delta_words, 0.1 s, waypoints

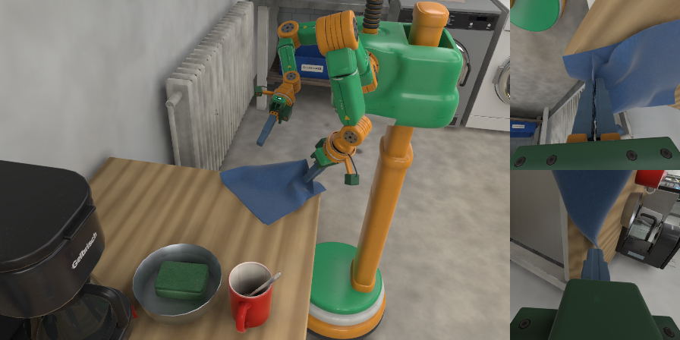R 22 605 937, -42 41 -81, -5 -90 -43, 0. L 146 629 804, -31 87 39, -86 -8 -50, 2. Camera 1516, 0 60 80, 100 -1 0

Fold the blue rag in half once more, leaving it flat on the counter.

R left 11 down 21 near 90 tipaway 4 ccw 9 tipright 3 L right 1 up 1 away 1 tipaway 0 close 2
